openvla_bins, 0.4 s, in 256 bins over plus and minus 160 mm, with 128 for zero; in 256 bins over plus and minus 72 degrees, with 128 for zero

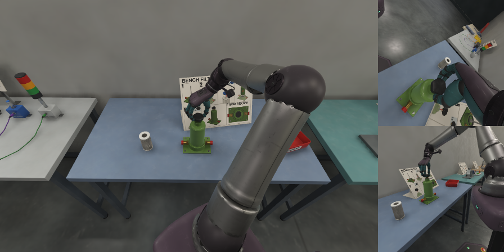R 43 -45 753, 0 68 73, -97 19 -18, 42, tips 15 18 124, 24 75 125, 6 75 125, -10 43 56, -22 42 51. Base. Camera 742, 0 -68 -73

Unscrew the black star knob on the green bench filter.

128 128 128 128 97 96 72 126 112 136 129 137 131 128 136 131 128 128 128 128 128 128 128 128 128
